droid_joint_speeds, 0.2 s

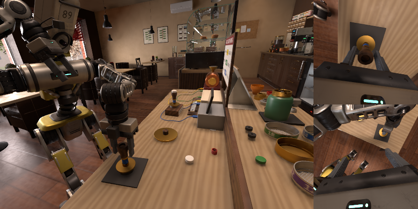R joints 99 33 -52 121 -76 102 38, 331 -56 344, 25 35 -90, 82 -57 0, 110. L joints 75 -4 -64 51 -119 100 161, 539 -21 88, 0 -1 -100, 93 37 -1, 52. Torso joints 330. Base. Camera 899 -241 406, -62 70 -36, 77 64 -6

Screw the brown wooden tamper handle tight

[0.00, 0.00, 0.00, 0.00, 0.00, 0.00, 0.00, 0.00, 0.00, 0.00, 0.00, -0.01, 0.00, 0.00, -0.03, 0.89, 0.000, 0.000, 0.000, 0.00]
